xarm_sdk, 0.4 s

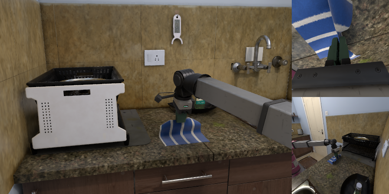R 273 -995 76, -1 -22 -98, -4 -98 22, 2. Camera 599 -89 397, -19 -96 -23, -98 19 -1
arm.set_servo_cartesian([273.2, -995.3, 76.4, 167.5, 0.0, -2.6])
arm.set_gripper_position(20)

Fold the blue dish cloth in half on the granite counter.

arm.set_servo_cartesian([275.2, -950.2, 54.1, 158.6, 0.0, -2.6])
arm.set_gripper_position(0)
